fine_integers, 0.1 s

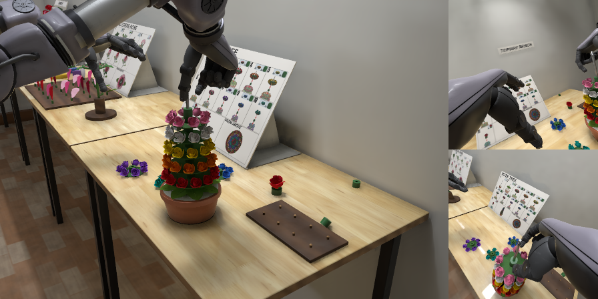R 496 -167 263, -21 30 -93, 93 37 -9, 23, tips 15 20 124, 23 73 125, 5 43 74, -11 40 66, -27 38 59. L 462 116 257, 45 -49 -75, -82 11 -56, 96, tips 15 12 123, 26 -105 124, 5 -106 125, -16 -106 122, -40 -102 103. Base. Camera 119 -826 468, 52 76 -39, 83 -56 0
49564,-16668,26348,-15838,-22872,-1806,2282,1487,2031,12444,2282,7298,12535,500,4329,7406,-1129,3982,6561,-2704,3758,5940,46187,11557,25657,-17421,22905,-10904,9600,1505,1204,12307,2592,-10547,12442,500,-10624,12529,-1612,-10634,12169,-3973,-10205,10317,0,0,0

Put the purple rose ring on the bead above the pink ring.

50265,-18011,29233,-15552,-23361,-1734,3735,1487,931,12444,2382,8398,12535,500,4315,7375,-1155,4026,6483,-2718,3739,5910,46198,11496,25656,-17423,22905,-10907,9600,1500,1194,12310,2591,-10540,12445,500,-10616,12531,-1611,-10632,12169,-3972,-10201,10319,7,-4,0
